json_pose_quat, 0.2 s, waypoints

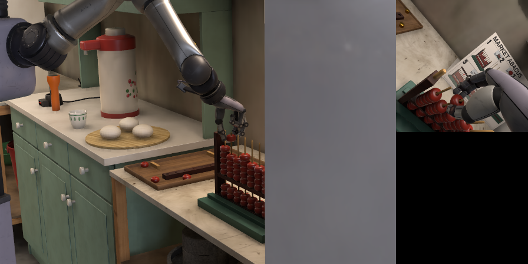R 261 -609 202, 0 0 -100, 91 -42 0, 20, tips 12 21 105, 20 51 105, 4 55 106, -8 36 47. Base. Camera -1053 -1510 628, 77 59 -25, 60 -80 -3
{"arm": {"position": [0.261, -0.609, 0.202], "rotation": [0.002, 0.843, 0.538, 0.001], "gripper": 0.020, "thumb": [0.012, 0.021, 0.105], "index": [0.020, 0.051, 0.105], "middle": [0.004, 0.055, 0.106], "ring": [-0.008, 0.036, 0.047]}, "base": [0.000, 0.000, 0.000]}

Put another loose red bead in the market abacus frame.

{"arm": {"position": [0.261, -0.609, 0.203], "gripper": 0.028, "thumb": [0.012, 0.016, 0.105], "index": [0.020, 0.059, 0.105], "middle": [0.004, 0.061, 0.106], "ring": [-0.008, 0.035, 0.048]}}
